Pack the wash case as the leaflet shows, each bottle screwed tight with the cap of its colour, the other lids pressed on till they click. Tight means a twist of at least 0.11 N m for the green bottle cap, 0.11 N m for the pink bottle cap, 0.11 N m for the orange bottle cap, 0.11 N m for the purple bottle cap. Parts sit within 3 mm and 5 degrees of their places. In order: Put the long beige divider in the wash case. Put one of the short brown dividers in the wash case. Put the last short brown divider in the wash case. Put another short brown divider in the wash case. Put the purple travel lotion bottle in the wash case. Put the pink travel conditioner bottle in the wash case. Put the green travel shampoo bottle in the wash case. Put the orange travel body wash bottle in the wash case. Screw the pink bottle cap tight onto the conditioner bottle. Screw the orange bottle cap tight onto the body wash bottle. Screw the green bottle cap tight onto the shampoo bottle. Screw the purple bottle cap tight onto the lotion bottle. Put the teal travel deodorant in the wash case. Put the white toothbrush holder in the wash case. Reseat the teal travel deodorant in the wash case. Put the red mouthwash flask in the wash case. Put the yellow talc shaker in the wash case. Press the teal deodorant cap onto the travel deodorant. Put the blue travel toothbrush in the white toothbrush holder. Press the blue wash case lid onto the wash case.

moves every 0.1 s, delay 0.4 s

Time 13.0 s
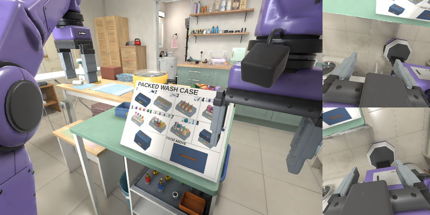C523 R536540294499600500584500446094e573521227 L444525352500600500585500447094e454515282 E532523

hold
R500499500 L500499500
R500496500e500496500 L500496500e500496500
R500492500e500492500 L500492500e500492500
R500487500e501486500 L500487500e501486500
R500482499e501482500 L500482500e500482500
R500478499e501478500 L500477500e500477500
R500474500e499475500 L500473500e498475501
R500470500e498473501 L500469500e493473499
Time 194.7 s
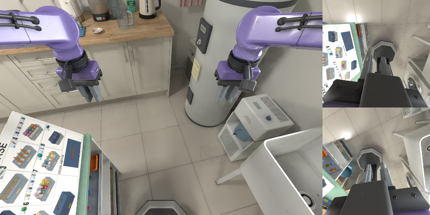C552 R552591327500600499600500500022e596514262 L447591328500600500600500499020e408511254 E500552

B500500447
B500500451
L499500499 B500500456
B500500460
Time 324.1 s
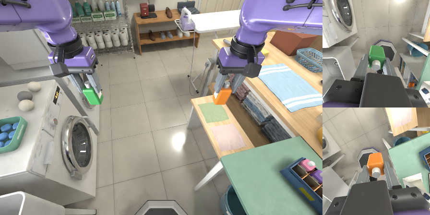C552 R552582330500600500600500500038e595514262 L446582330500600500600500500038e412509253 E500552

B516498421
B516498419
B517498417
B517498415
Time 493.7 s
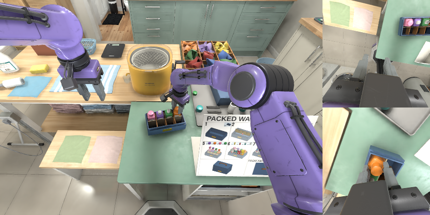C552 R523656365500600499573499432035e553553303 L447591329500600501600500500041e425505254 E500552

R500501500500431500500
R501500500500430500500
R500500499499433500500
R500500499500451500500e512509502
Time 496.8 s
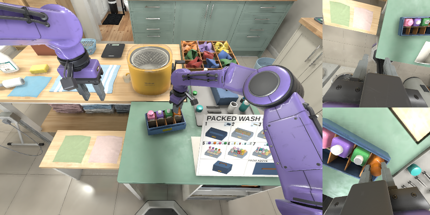C552 R524656366500600500564500577026e563558305 L447591329500600501600500500041e425505254 E500552

R500502500500517500500
R500502500500517500500
R500502500500518500500
R500502500500518500500
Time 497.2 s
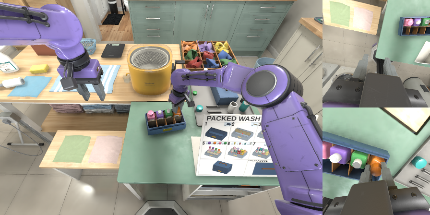C552 R524656366500600500579500561026e562557305 L447591329500600501600500500041e425505254 E500552

R500502500500518500500
R500501500500518500500
R500502500500518500500
R500502500500516500500
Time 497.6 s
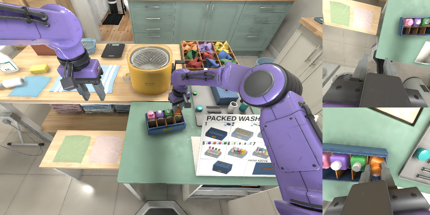C552 R524656366500600500590500544026e560556305 L447591329500600501600500500041e425505254 E500552

R501502500500512500500
R501501500500509500500
R500502500500507500500
R500502500500507500500
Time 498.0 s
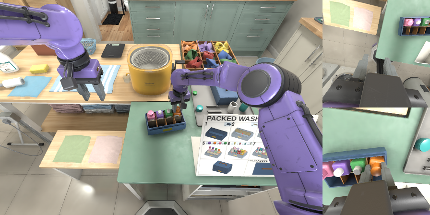C552 R523656365500600500597500524026e559555305 L447591329500600501600500500041e425505254 E500552

R500502500500506500500
R500500500500498500500
hold
hold
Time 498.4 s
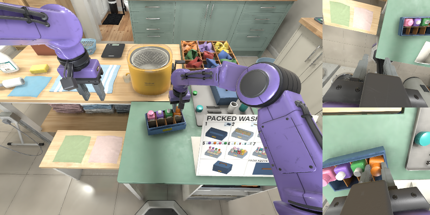C552 R524656365500600500599500514026e558555304 L447591329500600501600500500041e425505254 E500552

hold
hold
R501500500500497500500
R501500500500494500500
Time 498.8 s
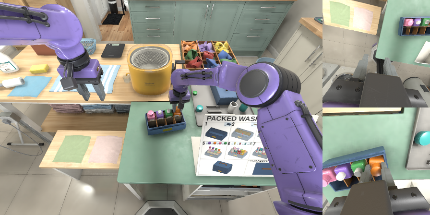C552 R523656365500600500599500514026e558554304 L447591329500600501600500500041e425505254 E500552

R500500500500492500500
R500500500500491500500
R500500500500491500500
R500500500500491500500
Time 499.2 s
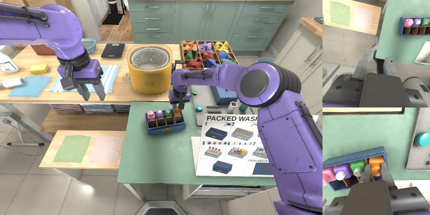C552 R524656365500600500599500516026e558554304 L447591329500600501600500500041e425505254 E500552

R499500500500492500500
R499500500500492500500
R500500500500491500500
R500500500500491500500
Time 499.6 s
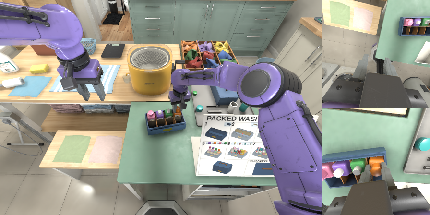C552 R524656365500600500596500527026e558555304 L447591329500600501600500500041e425505254 E500552

hold
hold
hold
hold
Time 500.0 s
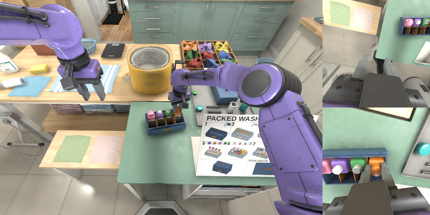C552 R524656365500600500593500536026e559555304 L447591329500600501600500500041e425505254 E500552

R500500500500500500515
R500500500500500500513
hold
hold
hold
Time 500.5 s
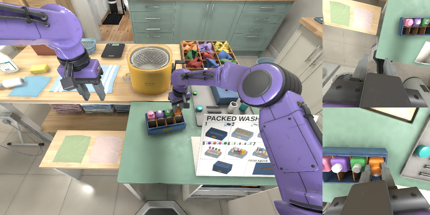C552 R523656365500600500592500540026e559555305 L447591329500600501600500500041e425505254 E500552

hold
R500493499
R500484499
R500472499
R501463498
R503454496500502500500
